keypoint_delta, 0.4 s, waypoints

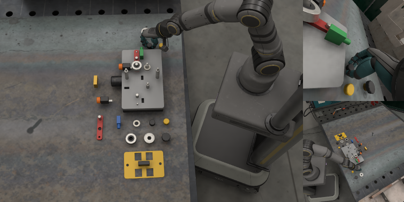R 1 1198 815, 0 100 0, -88 0 47, 18, tips 12 23 105, 21 53 106, 5 53 105. Base. Camera 1215, 1 91 42, 100 -1 0

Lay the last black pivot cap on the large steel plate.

R499484499517500492484500509t500489500i499513500m500512500 B500500500
